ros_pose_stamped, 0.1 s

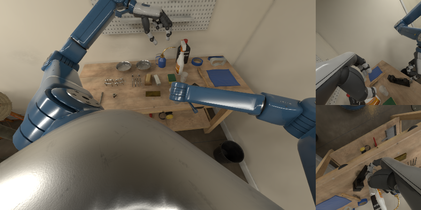R 627 194 1005, 94 -13 -31, -20 51 -83, 0, tips 46 111 134, 40 154 173, 7 57 91, -14 54 84, -31 53 77. L 664 466 1258, 23 -33 -91, -53 75 -41, 54, tips 21 -28 177, 34 -104 178, 9 -104 178, -14 -57 94, -30 -55 84. Camera 114 50 1558, 45 36 -82, 62 -78 0
right_pose: {position: {x: 0.6274, y: 0.1939, z: 1.0050}, orientation: {x: -0.362, y: 0.722, z: -0.335, w: 0.485}}
right_gripper: {position: 0.0000}
right_thumb: {thumb_x: 0.0462, thumb_y: 0.1108, thumb_z: 0.1342}
right_index: {index_x: 0.0403, index_y: 0.1542, index_z: 0.1730}
right_middle: {middle_x: 0.0073, middle_y: 0.0575, middle_z: 0.0907}
right_ring: {ring_x: -0.0141, ring_y: 0.0538, ring_z: 0.0836}
right_little: {little_x: -0.0312, little_y: 0.0532, little_z: 0.0773}
left_pose: {position: {x: 0.6644, y: 0.4657, z: 1.2575}, orientation: {x: -0.295, y: 0.932, z: -0.199, w: 0.062}}
left_gripper: {position: 0.0544}
left_thumb: {thumb_x: 0.0212, thumb_y: -0.0284, thumb_z: 0.1770}
left_index: {index_x: 0.0335, index_y: -0.1041, index_z: 0.1781}
left_middle: {middle_x: 0.0090, middle_y: -0.1041, middle_z: 0.1779}
left_ring: {ring_x: -0.0141, ring_y: -0.0569, ring_z: 0.0939}
left_little: {little_x: -0.0303, little_y: -0.0554, little_z: 0.0845}

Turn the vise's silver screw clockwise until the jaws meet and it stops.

right_pose: {position: {x: 0.6293, y: 0.1982, z: 0.9904}, orientation: {x: -0.363, y: 0.722, z: -0.335, w: 0.484}}
right_thumb: {thumb_x: 0.0468, thumb_y: 0.1103, thumb_z: 0.1341}
right_index: {index_x: 0.0412, index_y: 0.1567, index_z: 0.1720}
right_middle: {middle_x: 0.0074, middle_y: 0.0575, middle_z: 0.0906}
right_ring: {ring_x: -0.0142, ring_y: 0.0540, ring_z: 0.0835}
right_little: {little_x: -0.0310, little_y: 0.0532, little_z: 0.0772}
left_pose: {position: {x: 0.6644, y: 0.4660, z: 1.2574}, orientation: {x: -0.295, y: 0.932, z: -0.199, w: 0.062}}
left_gripper: {position: 0.0545}
left_thumb: {thumb_x: 0.0213, thumb_y: -0.0289, thumb_z: 0.1770}
left_index: {index_x: 0.0335, index_y: -0.1035, index_z: 0.1781}
left_middle: {middle_x: 0.0089, middle_y: -0.1044, middle_z: 0.1779}
left_ring: {ring_x: -0.0142, ring_y: -0.0570, ring_z: 0.0933}
left_little: {little_x: -0.0307, little_y: -0.0561, little_z: 0.0839}
